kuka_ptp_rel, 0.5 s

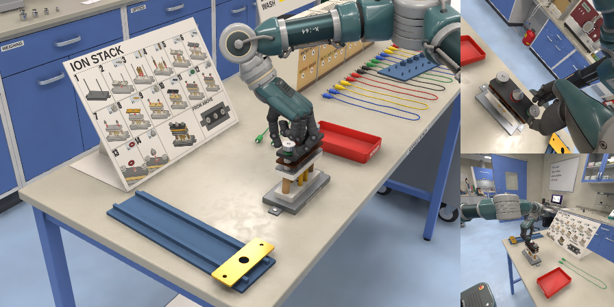R joints 110 54 -117 86 -63 114 25, 454 -324 144, 1 0 -100, -99 -10 -1, 31, tips 14 24 125, 24 70 125, 6 70 125, -10 40 66, -21 39 59. Torso joints 678. Base. Camera 167 528 636, 38 -78 -50, -90 -44 0

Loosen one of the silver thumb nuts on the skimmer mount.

PTP_REL {A1 1.55, A2 13.00, A3 0.36, A4 0.36, A5 15.49, A6 -21.49, A7 48.56}
GRIP(31.0)
SET_torso({t1 0.8})
